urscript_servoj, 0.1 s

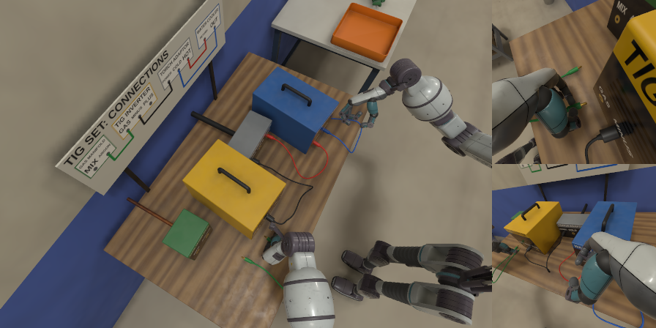R joints 18 42 12 116 76 -92 32, 531 -326 270, -24 61 -76, 97 10 -23, 19, tips 24 31 133, 25 86 135, 9 55 94. L joints 62 50 -77 109 48 -83 152, 620 205 50, 22 -48 -85, -8 -88 48, 0, tips 25 -43 133, 28 -71 136, 9 -56 78. Torso joints 561. Base. Camera 648 390 1211, 19 -35 -92, -88 -48 0
servoj([0.3126, 0.7263, 0.2053, 2.0277, 1.3313, -1.6102, 0.5629]) # right
rq_move(214) # right
set_thumb([0.024, 0.031, 0.133]) # right
set_index([0.025, 0.086, 0.135]) # right
set_middle([0.009, 0.055, 0.094]) # right
servoj([1.0824, 0.8805, -1.3403, 1.8979, 0.8408, -1.4506, 2.6589]) # left
rq_move(255) # left
set_thumb([0.025, -0.043, 0.133]) # left
set_index([0.028, -0.071, 0.136]) # left
set_middle([0.009, -0.056, 0.078]) # left
set_torso([0.561])
set_base([0.000, 0.000, 0.0000])

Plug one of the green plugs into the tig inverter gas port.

servoj([0.3107, 0.7262, 0.2072, 2.0304, 1.3320, -1.6102, 0.5640]) # right
servoj([1.0938, 0.8581, -1.3320, 1.8610, 0.8661, -1.4676, 2.6410]) # left
set_thumb([0.026, -0.052, 0.129]) # left
set_index([0.029, -0.061, 0.130]) # left
set_base([0.000, 0.000, 0.0001])
